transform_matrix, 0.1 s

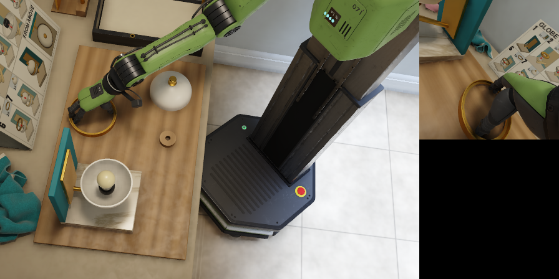R 548 -340 29, -2 -6 -100, 93 -36 0, 88, tips 15 1 126, 24 105 125, 6 104 126, -10 40 66. Base. Camera 864 253 1357, -37 -23 -90, -76 63 15
matrix: 0.360 0.933 -0.020 0.548 0.931 -0.360 -0.060 -0.340 -0.063 0.002 -0.998 0.029; gripper: 0.088; thumb: 0.015 0.001 0.126; index: 0.024 0.105 0.125; middle: 0.006 0.104 0.126; ring: -0.010 0.040 0.066
base: 0.000 0.000 0.000

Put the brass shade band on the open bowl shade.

matrix: 0.384 0.923 -0.015 0.549 0.922 -0.385 -0.041 -0.339 -0.043 0.002 -0.999 0.037; gripper: 0.096; thumb: 0.019 -0.041 0.107; index: 0.026 0.120 0.117; middle: 0.003 0.136 0.114; ring: -0.010 0.040 0.067
